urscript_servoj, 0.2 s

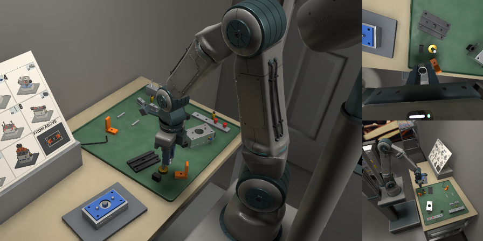R joints -15 10 -23 141 7 30 -27, 363 -41 115, 0 -1 -100, 22 -98 1, 23. Torso joints 505. Base. Camera -101 662 922, 41 -67 -62, -81 -58 8
servoj([-0.2567, 0.1794, -0.4089, 2.4564, 0.1232, 0.5255, -0.4702])
rq_move(202)
set_torso([0.505])
set_base([0.000, 0.000, 0.0000])

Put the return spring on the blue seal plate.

servoj([-0.3619, 0.2118, -0.3202, 2.4079, 0.1303, 0.5342, -0.4031])
rq_move(255)
set_base([0.000, 0.000, -0.0002])
